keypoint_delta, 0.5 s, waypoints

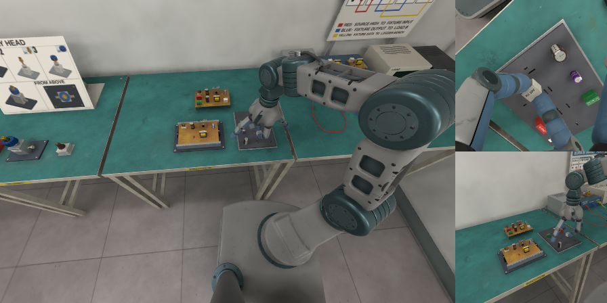R 126 558 418, -1 100 0, -21 -1 98, 11, tips 0 -14 157, 107 0 151, 0 16 158, -113 0 147. Camera 643, 0 86 51, 100 0 0

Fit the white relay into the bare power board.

R485498502506501513497501485t500504498i500500500m500493497r499500500
